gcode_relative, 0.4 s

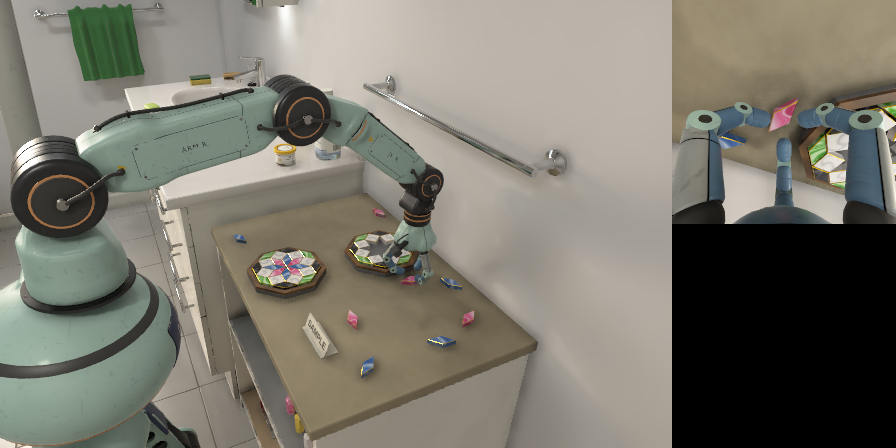R 650 39 20, 0 0 -100, 3 100 0, 34, tips 0 -25 133, 22 13 132, -22 12 132. Base. Camera 73 -761 732, 37 78 -51, 90 -43 -1

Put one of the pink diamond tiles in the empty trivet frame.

G91 G1 X0.9 Y0.0 Z-13.0 A0.0 B0.0 C-0.5 S34.0
